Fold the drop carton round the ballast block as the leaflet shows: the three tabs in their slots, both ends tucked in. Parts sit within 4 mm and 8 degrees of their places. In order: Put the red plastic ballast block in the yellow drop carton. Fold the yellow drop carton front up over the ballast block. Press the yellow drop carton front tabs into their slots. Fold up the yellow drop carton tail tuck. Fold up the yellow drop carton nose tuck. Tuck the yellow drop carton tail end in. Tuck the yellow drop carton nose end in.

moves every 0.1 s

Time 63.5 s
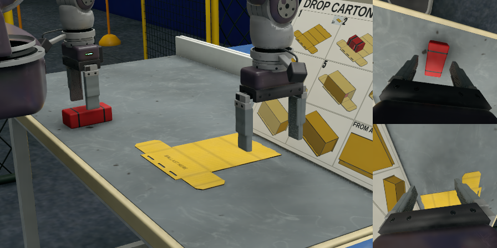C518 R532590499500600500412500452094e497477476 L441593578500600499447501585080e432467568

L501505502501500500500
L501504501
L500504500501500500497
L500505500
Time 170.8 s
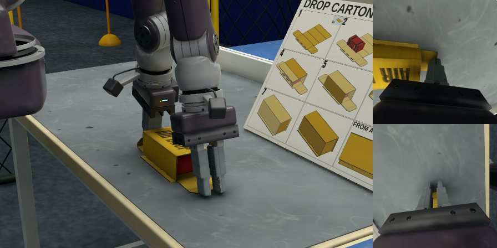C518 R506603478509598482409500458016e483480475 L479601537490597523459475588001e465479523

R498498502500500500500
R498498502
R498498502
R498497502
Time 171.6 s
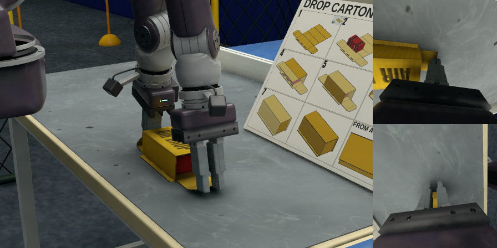C518 R506601479507599484409500458016e484479474 L478601537489597523459474587001e465479523

R498499503507500503500
R498499503509500504500
R497499503509500505500
R499499501508500503500
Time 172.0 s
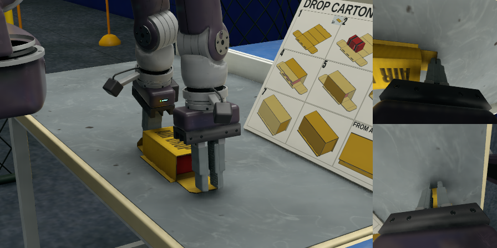C518 R505601480502600494409499458016e491476473 L479601537490597523459475588001e465479523

R499499499507500502500
R498499500506500502500e504500491
R498499503505500502500
R498499504504500501500
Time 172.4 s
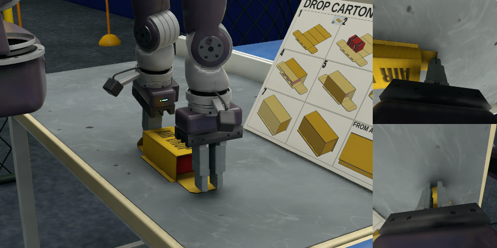C518 R505601481497600505409500458016e493476470 L479601537490597523459475588001e465478523

R498499503
R498499503500500500500
R498499503499500500500
R498499504499500500500
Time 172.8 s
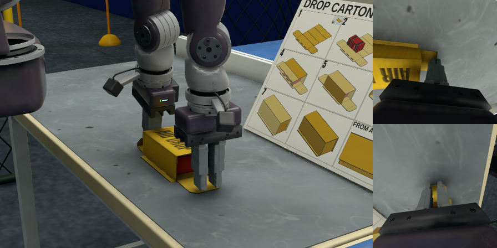C518 R504601482497600506409500458016e492476470 L479601537490597523459475588001e465479523

R497499504499500499500
R497500503498500499500
hold
R499499501
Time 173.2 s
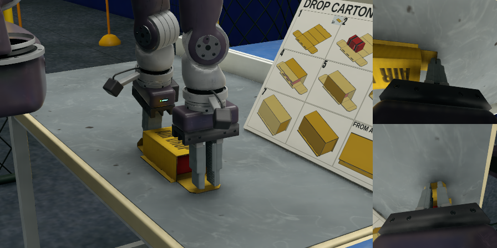C518 R504601483498600504409500458016e493475473 L479601537490597523459475588001e465479523

R499499501
hold
hold
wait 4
R500499497498500499500
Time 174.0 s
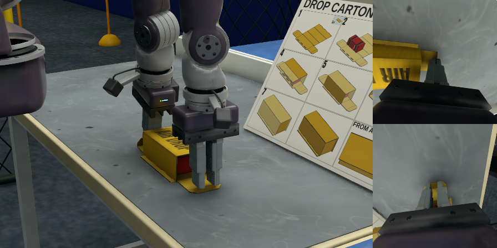C518 R504601484498600504409500458016e492475473 L479601537490597523459475588001e465479523

R501499495497500499500
R502499495497499499500e504499502
R502499494497499498500
R501498494497500498500
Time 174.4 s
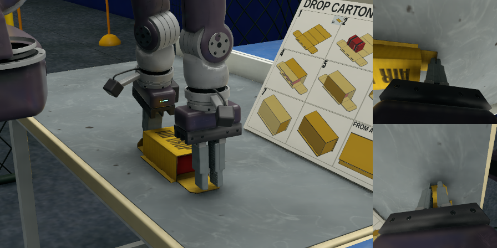C518 R505601481500600500410500457016e494475475 L479601537490597523459475588001e464479523

R501498495497500498500
R502499495496500498500
R502499495496500498500
R502499496497500499500
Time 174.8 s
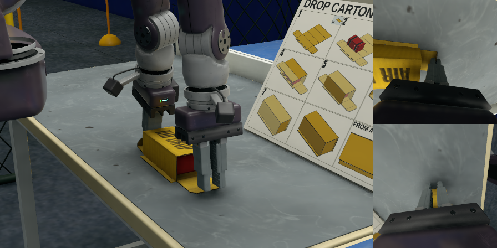C518 R506601479503600494410500457016e491476473 L479601537490597523459475588001e465479523

R502499496497500499500
R501500496497500498500
R500501497498500498500
R499501498498500499500
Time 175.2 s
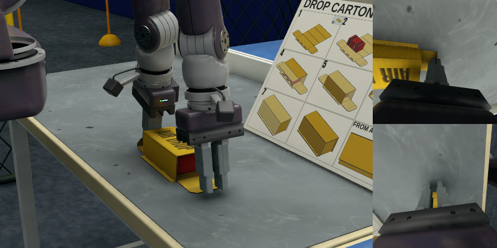C518 R507601477505599491410500457016e489477473 L479601537490597523459475588001e465479523

R500501499
R500502500
R499503500499500500500
R499503500
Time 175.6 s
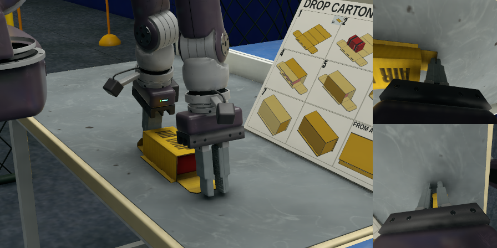C518 R507602477505599489410500457016e489478473 L479601537490597523459475588001e465479523

R498502500
hold
R498500501
R498500502
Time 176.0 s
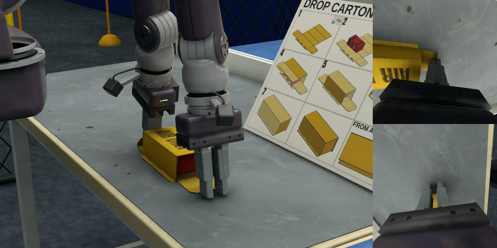C518 R507603477505599489410500457016e489479473 L479601537490597523459475588001e465479523

R498500502
R497500503
R497500503
R498500502
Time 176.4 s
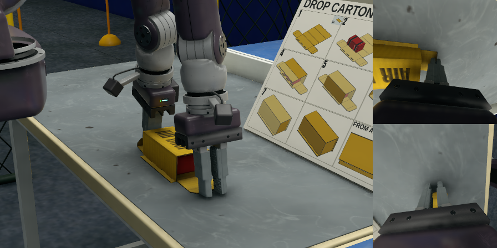C518 R507603478505599489410500457016e488479474 L479601537490597523459475587001e465479523

R498500502
hold
R499500501
hold
hold
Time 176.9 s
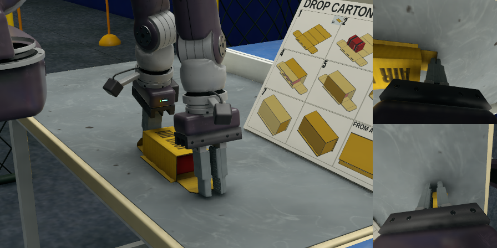C518 R506603479505599488410499457016e488479474 L479601537489597523459475587001e465479523

hold
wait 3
Re503499503
hold
R499500501502500500500e507498502 L499500500e500500500
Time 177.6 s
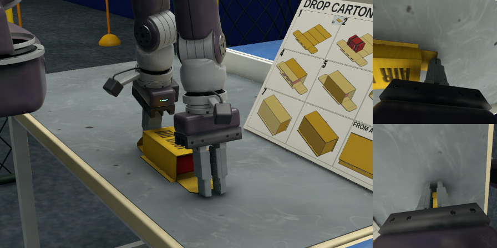C518 R506603479505599489410500457016e489479475 L479601537489597523459475587001e465479523

R499500502504500501500
R498500502505500502500
R499500501506500502500
R500499502506500503500
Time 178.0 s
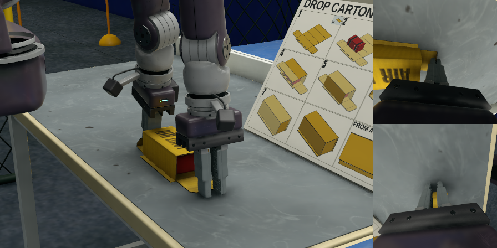C518 R506603479502600496410500457016e493477474 L478601537489597523459475587001e465479523

R500498502506500503500
R501498502506500501500
R499498501505500501500
R497498501505500502500
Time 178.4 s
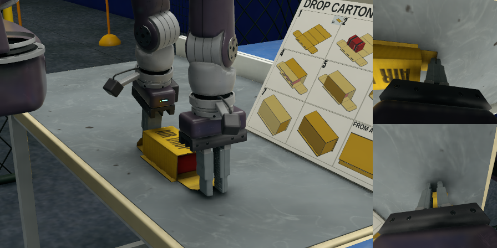C518 R507602479499600503410501457016e501476474 L478601537489597523458474587001e465479523

R496498502504500503500
R496497503504500502500
R496496504504500502500 L500499498499501499500
R497496504504500502500
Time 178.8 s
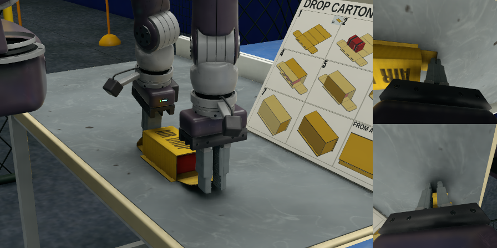C518 R506601480496600508410500457016e502474472 L478601537489597523459474587001e465479523

R496496505505500502500
R496496506506500503500 L500500498
R496495506507500503500
R496495507507500503500
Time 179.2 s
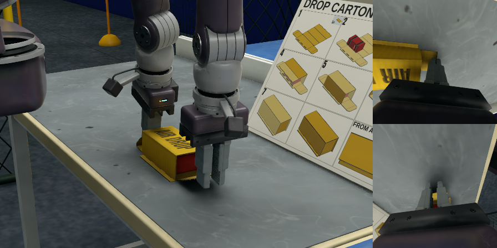C518 R505599481492598516410500457016e503473469 L478601537489597524459474587001e465479523

R496496508508501503500 L500499498497501499500
R496496507508501503500 L500499498496500498500
R496495506508500503500 L500500499496500498500
R497495505508500504500 L500500499496500498500
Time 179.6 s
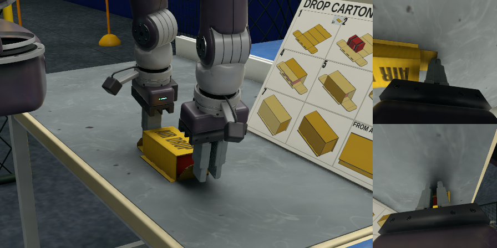C518 R504597484488595527410500457016e504473465 L479601537491598519458479589001e464478524

R497495504508500504500 L499499500496500498500
R497496504507500503500 L499499500495500498500
R497496504506500502500 L499499501495500498500
R497497504505500502500 L499499501496500498500
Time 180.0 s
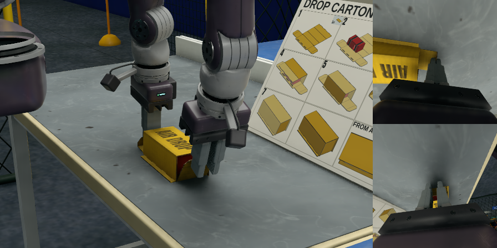C518 R503596485483592536410500457016e506474462 L479601537495599512458487590001e464477528

R497498503 L498499501497500498500
R498498503502500501500 L498500501497500499500
R498498502502500501500
R498499501
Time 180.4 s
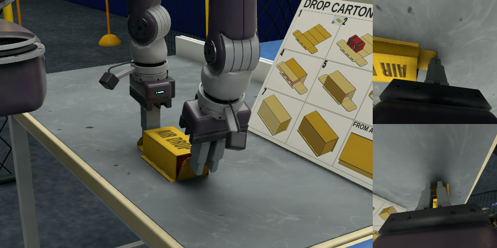C518 R503595486481590539409500457016e506474461 L479601537496600509458490590001e464476530

R498499500501500500500
hold
hold
hold
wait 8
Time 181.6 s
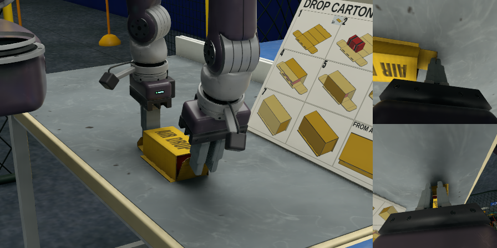C518 R503595486481590540410500457016e507474461 L479601537496600509458490590001e464476530

R498498502503500501500
R497497504505500502500
R497497504506500503500
R498497503506500503500
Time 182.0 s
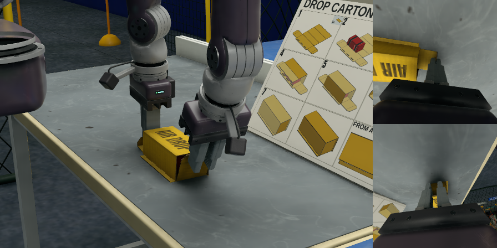C518 R502594488478586546410500457016e508475459 L479601537496600509458490590001e464476530

R497498504506500502500
R497498505506500502500
R497498504505500502500
R497499502503500501500
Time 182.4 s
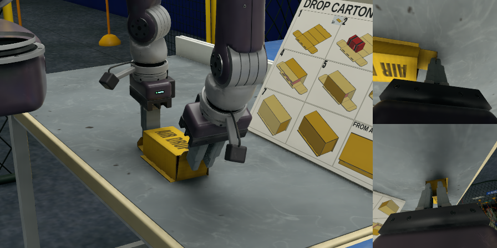C518 R501594489476582552410500457016e509477457 L479601537496600509458490590001e464476530

hold
R498499501501500500500
hold
R499499500
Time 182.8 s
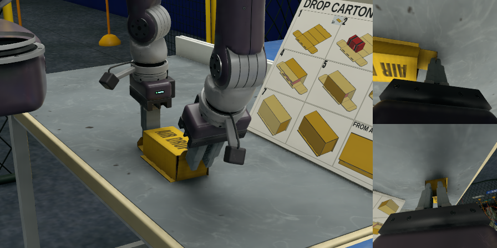C518 R501594490475581553410501457016e510478457 L479601537496600509458490590001e464476530

hold
hold
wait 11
R499499500500500500514
hold
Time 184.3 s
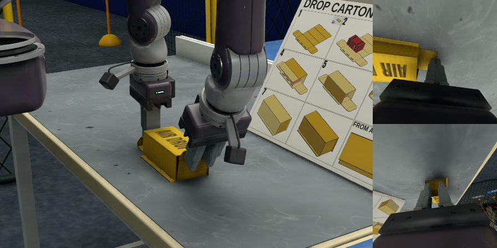C518 R501594489475581553410500457030e510478457 L479601537496600509458490590001e464476530

R499500500500500500534
R499500500501500501500
R499499500502500501513
R500499499
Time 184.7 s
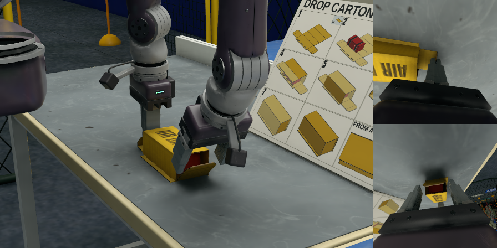C518 R501594489474580555410500457068e510479456 L479601537496600509458490590001e464476530

R500499499502500501500
R500500499502500501500
R500500499502500501500
R499501498503500501500
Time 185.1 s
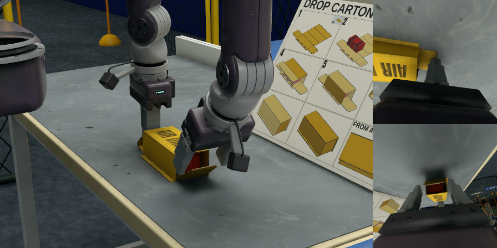C518 R502594489473578557410500457068e511480454 L479601537496600509458490590001e464476530

R499501497504500501500
R500501498504500501500
R500502498504500502500
R500502497504500502500
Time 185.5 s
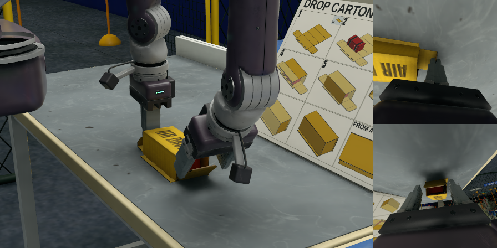C518 R502595488471574561410500457068e513483451 L479601537496600509458490590001e464476530

R501502497504500501500
R500501498503500501500
hold
hold
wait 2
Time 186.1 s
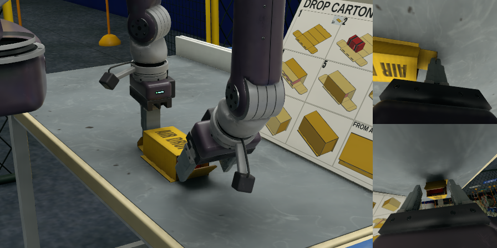C518 R502596487470571564410500457068e514486448 L479601537496600509458490590001e464476530

R499500500500500500503
R499501500501500500497
R499502499502500501500
R499502499
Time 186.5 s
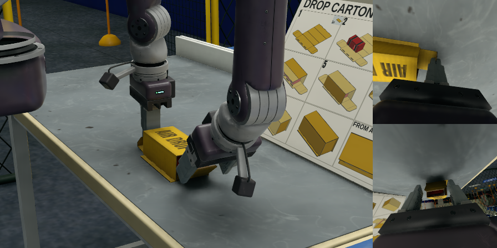C518 R503597487469569565410500457065e515488448 L479601537496600509458490590001e464476530

R499502499501501500500
R499502499501501500497
R499502499502500501500
R499502500
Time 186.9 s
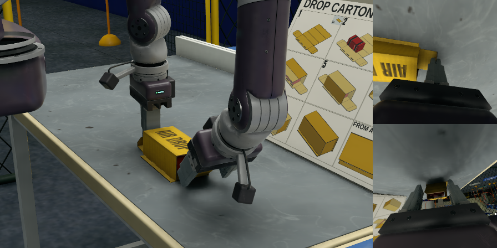C518 R503598486469567567409500458062e515490446 L479601537496600509458490590001e464476530

R499501500
hold
R499499500500500500495
hold
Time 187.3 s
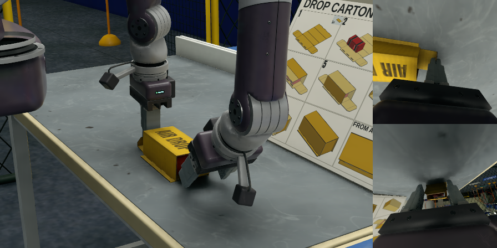C518 R503598486469567567409500458057e516491446 L479601537496600509458490590001e464476530

R499499500500500500495
hold
hold
R499499500500500500495
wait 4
R499499500498500499500
